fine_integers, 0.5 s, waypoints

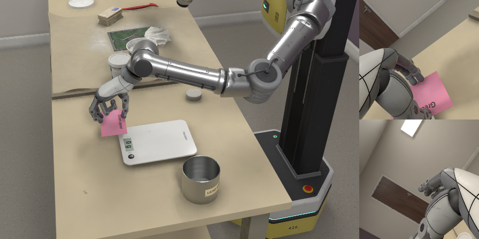R 615 -1 1213, 53 84 11, 85 -53 2, 104, tips 9 -10 133, 25 112 135, 7 113 135, -11 113 131. L 788 356 966, 2 1 -100, -100 -2 -2, 53, tips 13 -16 134, 25 -83 135, 7 -87 136, -11 -47 60. Camera 847 1499 1830, -18 -77 -62, -97 23 0
61472,-84,121314,-15030,-8515,-16890,10370,876,-995,13308,2490,11223,13493,653,11266,13535,-1139,11306,13135,78781,35557,96569,-22340,21864,-92,5321,1287,-1572,13388,2543,-8328,13464,674,-8699,13587,-1100,-4679,6020

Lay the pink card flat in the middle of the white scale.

61511,35,121286,-15034,-8511,-16900,10370,877,-993,13308,2491,11221,13493,654,11266,13535,-1140,11305,13136,68795,40894,96777,-22220,22147,-129,3835,1320,-2460,13289,2544,-8306,13466,662,-7941,13429,-1099,-4655,6017
